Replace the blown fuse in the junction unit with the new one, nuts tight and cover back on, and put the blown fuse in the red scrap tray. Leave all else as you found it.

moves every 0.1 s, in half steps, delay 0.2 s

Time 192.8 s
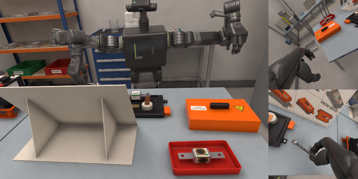C528 R431590452517593533459537417000t515540624i523554625m507553625r490542556l478542551e384543519 L624568475500600500501500600058t515490624i524417625m507417625r490459566l479461559e652570553

R437500492518464496500e501502496
R444516493516468497500e501502496
R454538495512472498500
R469558498508482498500
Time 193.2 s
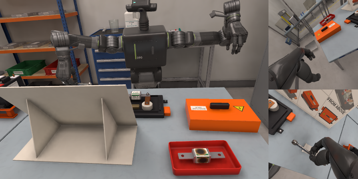C528 R417591451509587549484550415000t515540624i523554625m507554625r490542556l478542551e383545519 L624568475500600500501500600058t515490624i524417625m507417625r490459566l479461559e652570553

R484568499e493530497
R494566501t501518492m499490495r500501500e493532497
R500556500
R500540500
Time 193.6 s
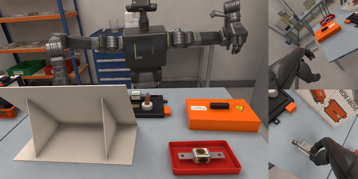C528 R411602451504584554494554416000t515540624i523554625m507553625r490543556l478542551e383548518 L624568474500600500501500600058t515490624i524417625m507417625r490459566l479461559e652570552

R500528500
R500516502
R500508502500500500500
hold
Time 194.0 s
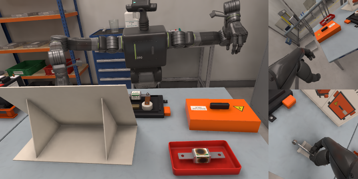C528 R411610451504584554493554416000t515540623i523554625m507553625r490543556l478542551e382552518 L624568475500600500501500600058t515490624i524417625m507417625r490459566l479461559e652570552

hold
Rt500509497i500496498m499495498
Rt500501500i500501500m500500501
Rt500499500m500501500
Rt500499499i499502500m500502499
Rt500498500i500502500m500502499
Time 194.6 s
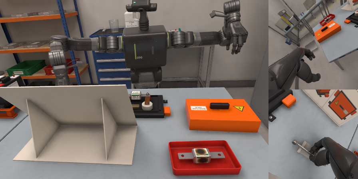C528 R411610451504584554493554416001t515538624i523554625m507553625r490543556l478542551e382553518 L624568475500600500501500600058t515490624i524417625m507417625r490459566l479461559e652570553

Rt500498500i500503500m500503500
Rt500496500i500503500m500504500
Rt500498500
Rm500501500
